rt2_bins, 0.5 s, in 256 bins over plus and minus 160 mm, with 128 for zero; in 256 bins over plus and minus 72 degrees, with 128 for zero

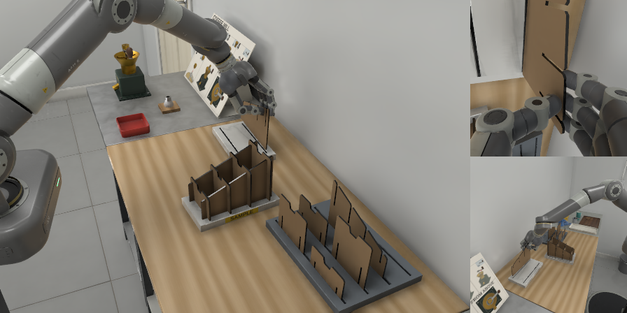R 692 474 160, 52 -7 -85, 83 28 49, 0, tips 0 3 169, 30 21 181, 0 21 182, -30 21 182. Camera 415 -767 825, 13 83 -55, 99 -16 -1

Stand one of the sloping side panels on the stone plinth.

0 129 127 119 130 127 127 255 128 128 128 128 128 128 128 128 128 128 128 128
